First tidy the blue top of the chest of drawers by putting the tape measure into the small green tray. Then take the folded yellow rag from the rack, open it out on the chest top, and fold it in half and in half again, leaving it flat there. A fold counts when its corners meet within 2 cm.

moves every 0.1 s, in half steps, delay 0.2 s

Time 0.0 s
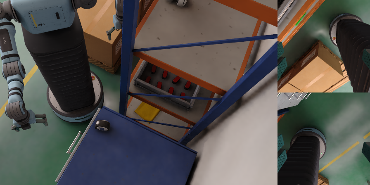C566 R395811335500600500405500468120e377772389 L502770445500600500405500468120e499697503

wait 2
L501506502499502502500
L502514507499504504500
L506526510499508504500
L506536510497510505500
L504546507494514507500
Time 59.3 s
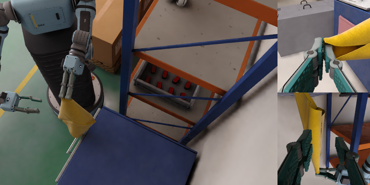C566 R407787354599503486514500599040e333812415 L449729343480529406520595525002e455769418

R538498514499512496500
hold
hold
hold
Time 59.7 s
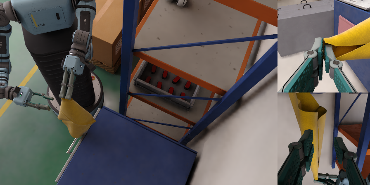C566 R417787358597500475525500597036e340817420 L450729344479529406520595525002e455769419

hold
hold
hold
hold
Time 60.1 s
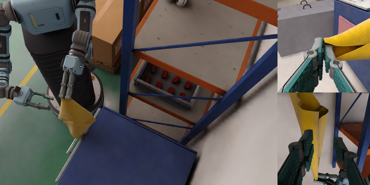C566 R416787357597500475525500597036e340817420 L449729343480529406520595525002e455769418

hold
hold
hold
R508500500
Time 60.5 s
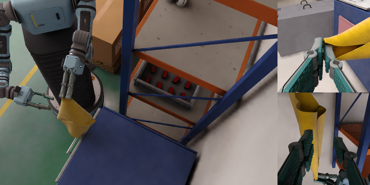C566 R416787358597500475525500597036e340817420 L450729343479529406520595525002e455769419

R516500500
R529500500
R535502499
R538502496
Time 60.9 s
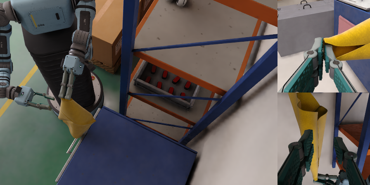C566 R418787357597499475525500597036e342817420 L449729343480529406520595525002e455769419

R538502491
R537502487
R534500482
R530500479
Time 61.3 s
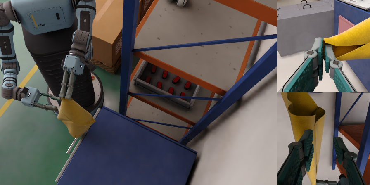C566 R426788356597499476524500597036e352818419 L450729343480529406520595525002e455769418

R529500477
R524500480
R514500485
hold
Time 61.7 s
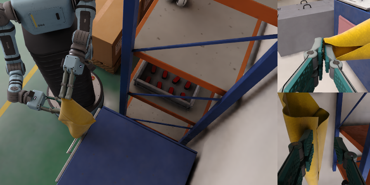C566 R433788352597499476524500597036e361816416 L449729343480529406520595525002e455769418

R501500498
R498500499
hold
hold
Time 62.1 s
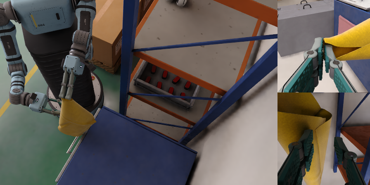C566 R435788350597500476524500597036e362815415 L449729343479529406520595525002e455769419

hold
hold
hold
hold
